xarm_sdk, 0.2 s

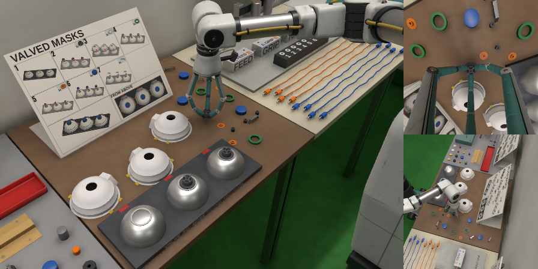R 611 -226 40, 0 0 -100, -62 79 0, 20, tips 0 -16 199, 15 9 199, -13 8 199. Base. Camera 11 396 719, 53 -53 -67, -71 -71 0
arm.set_servo_cartesian([611.2, -225.5, 40.2, -179.8, 0.2, -141.8])
arm.set_gripper_position(97)
arm.move_thumb(0.0, -16.3, 198.6)
arm.move_index(14.8, 8.9, 199.2)
arm.move_middle(-13.3, 8.0, 199.2)
base.move(0.0, 0.0, 0.0)

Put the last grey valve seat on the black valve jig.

arm.set_servo_cartesian([585.2, -165.7, 52.9, -179.9, 0.2, -139.8])
arm.set_gripper_position(25)
arm.move_thumb(0.0, -6.6, 195.2)
arm.move_index(0.5, 0.1, 193.7)
arm.move_middle(0.9, 0.1, 193.7)
base.move(0.0, -0.1, 0.0)
